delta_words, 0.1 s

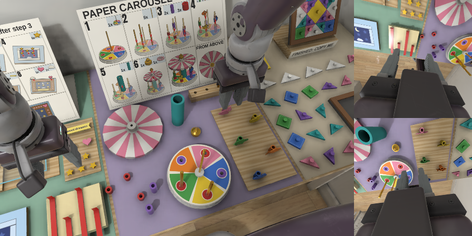R 126 479 339, 0 100 -1, 95 0 31, 26. L -229 446 168, 0 100 0, 95 -1 31, 60. Base. Camera 1469, 0 86 52, 100 0 0

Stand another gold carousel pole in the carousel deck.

R right 2 down 6 away 50 tipaway 1 L right 0 B500500500
